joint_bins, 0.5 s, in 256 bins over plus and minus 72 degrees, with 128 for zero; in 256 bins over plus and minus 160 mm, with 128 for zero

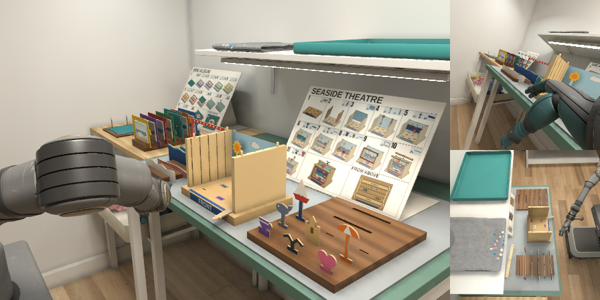R joints 61 68 69 124 -88 -5 35, 467 182 28, 3 59 -81, 78 49 38, 81, tips 13 -11 103, 18 89 104, 3 90 105. Torso joints 474. Base. Camera 99 -663 445, 55 78 -29, 81 -58 -2

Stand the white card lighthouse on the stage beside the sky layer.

130 140 116 125 130 90 98 255 128 128 128 128 128 128 128 128 128 127 128 128 128
